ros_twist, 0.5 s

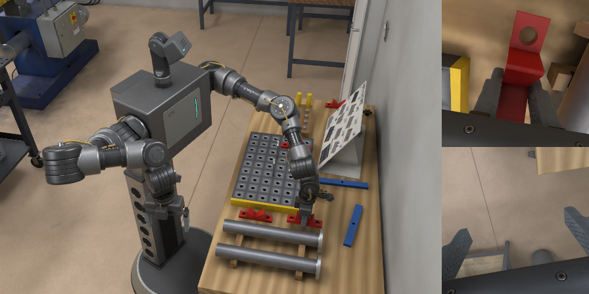R 376 -384 1172, 0 0 -100, 90 45 0, 110. L 632 98 899, 0 0 -100, 35 -94 0, 29. Base. Camera 1069 -999 2238, -47 61 -64, 81 58 -3

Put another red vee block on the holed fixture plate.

right_twist: {linear: {x: 0.000, y: -0.001, z: 0.000}, angular: {x: 0.00, y: 0.00, z: 0.00}}
right_gripper: {position: 0.110}
left_twist: {linear: {x: -0.138, y: 0.117, z: 0.078}, angular: {x: 0.00, y: 0.01, z: 0.04}}
left_gripper: {position: 0.000}
cmd_vel: {linear: {x: 0.000, y: 0.000}, angular: {z: 0.000}}
